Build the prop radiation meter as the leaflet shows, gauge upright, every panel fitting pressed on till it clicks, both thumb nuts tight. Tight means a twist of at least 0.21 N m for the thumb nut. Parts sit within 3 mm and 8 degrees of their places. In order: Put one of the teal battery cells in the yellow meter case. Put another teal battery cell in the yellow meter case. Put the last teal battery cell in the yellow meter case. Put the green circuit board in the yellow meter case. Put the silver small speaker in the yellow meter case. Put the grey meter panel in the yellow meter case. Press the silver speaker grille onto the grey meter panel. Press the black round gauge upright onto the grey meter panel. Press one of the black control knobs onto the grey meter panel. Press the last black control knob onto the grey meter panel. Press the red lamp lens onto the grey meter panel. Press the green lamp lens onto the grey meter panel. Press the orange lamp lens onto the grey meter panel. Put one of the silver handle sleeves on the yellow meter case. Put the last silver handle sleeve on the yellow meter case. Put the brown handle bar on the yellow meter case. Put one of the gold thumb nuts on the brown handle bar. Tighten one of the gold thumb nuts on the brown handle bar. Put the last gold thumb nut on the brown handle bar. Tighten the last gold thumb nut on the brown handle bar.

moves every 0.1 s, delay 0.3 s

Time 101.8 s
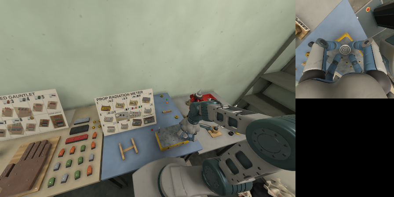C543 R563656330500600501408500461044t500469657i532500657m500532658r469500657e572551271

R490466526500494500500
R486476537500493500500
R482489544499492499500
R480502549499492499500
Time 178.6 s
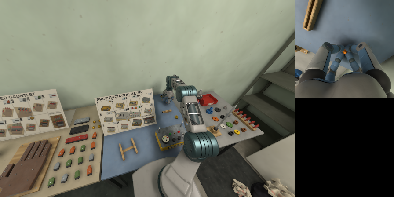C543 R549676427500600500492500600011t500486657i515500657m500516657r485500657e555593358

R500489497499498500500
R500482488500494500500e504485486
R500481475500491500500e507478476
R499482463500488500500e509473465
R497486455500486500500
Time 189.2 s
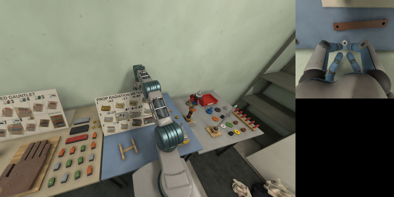C543 R480655435499600505413497549024t500479657i521500657m500521657r479500657e505589364

R499529499
R499524500
R500519500
R501515500
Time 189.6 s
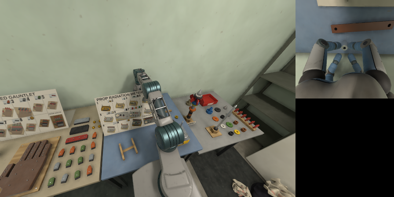C543 R479664434499600504413497549036t500472657i527500657m500528657r473500657e505590364

R501510500
R500507500
hold
hold
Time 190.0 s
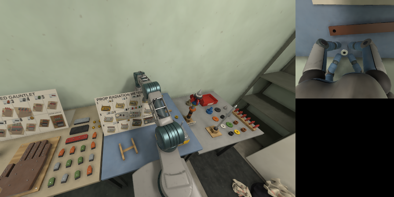C543 R479670434499600505413497549037t500472657i528500657m500528657r472500657e505592365

hold
Rt500505500i496500500m500496500r505500500
hold
Rt500505500i496500500r505500500
Rt500505500i495500500m500496500r505500500
Rt500505500r505500500
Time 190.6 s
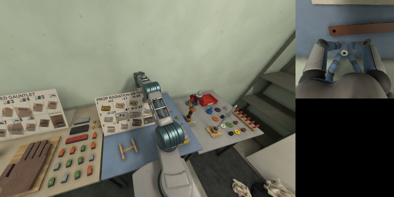C543 R479670434499600505413497549033t500475657i526500657m500526657r474500657e505592365

Rt500505500i495500500m500496500r505500500
Rt500505500i495500500m500496500r505500500
Rt500505500i495500500r505500500
Rt500501500i499500500m500500501r501500500
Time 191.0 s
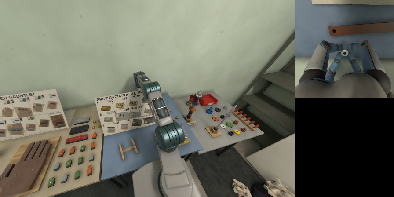C543 R479670434499600505413497549022t500481657i521500657m500522657r480500658e505592365

Rt500505496i491500495m500492496r509500495
Rt500511493i483500490m500483491r518500490
Rt500515491i477500486m500478487r523500486
Rt500513493i478500488m500479488
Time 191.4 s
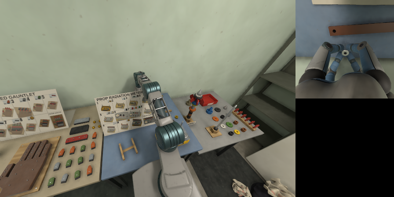C543 R479670434499600505413497549019t500483658i519500658m500521658r482500658e505592365

R500503500i479500488m500480489
R500495500
R500486500
R501476500
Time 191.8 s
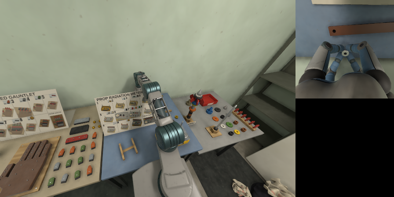C543 R479670434499600505413497549015t500485656i517500657m500519656r484500657e505592365

R503470501
R507463500
R512458499
R519456498
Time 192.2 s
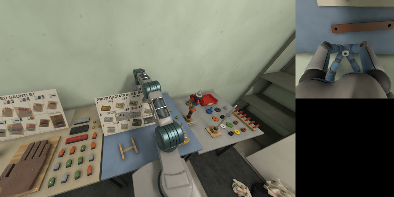C543 R480661434499600505413497549015t500485656i517500657m500519656r484500657e505590364

R526458497
R533463493e522485495
R538467490e529482492
R542472486499500500500e531479488
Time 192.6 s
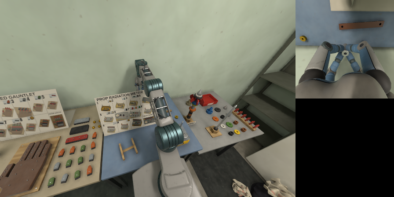C543 R486641434499600505413496549015t500485656i517500657m500519656r484500657e507585362

R542476482e531475483
R541481475e532473476
R540485470499500500500e535475471
R537489464
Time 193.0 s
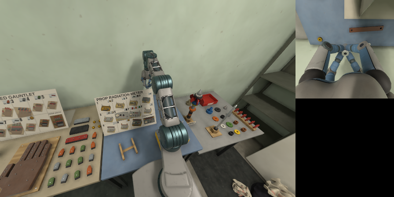C543 R502626429499600505413497549015t500485656i517500657m500519656r484500657e518577358

R533492459
R526495453
R520498450e540488459
R514501448498500500500
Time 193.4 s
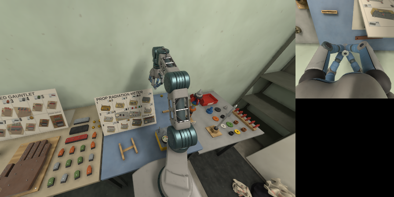C543 R518617416499600505413497549015t500485656i517500657m500519656r484500657e532565345

R512504443e541498457
R505507442
R500512444e525500457
R496515447
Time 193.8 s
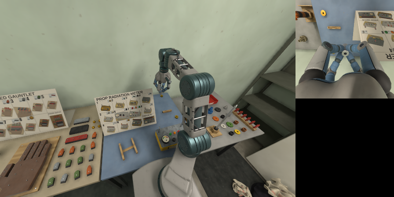C543 R526615395499600504413497549015t500485656i517500657m500519656r484500657e546557326

R494516447e514498459
R491518449498500500500
R491520449
R491521452t500512494m500479488
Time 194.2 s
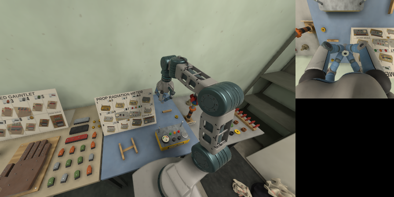C543 R526618373499600504413497549015t500485656i517500657m500519656r484500657e557556307

R491522455
R491521462
R492520469
R493518476
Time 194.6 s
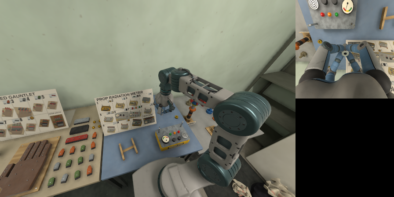C543 R523625351500600503413498549015t500485656i517500657m500519656r484500657e562554291

R495515480
R497510489
hold
hold
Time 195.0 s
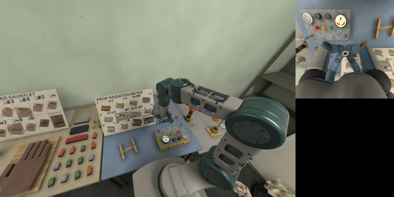C543 R520631339500600503413498549015t500485656i517500657m500519656r484500657e565552283

hold
hold
R500505500
hold
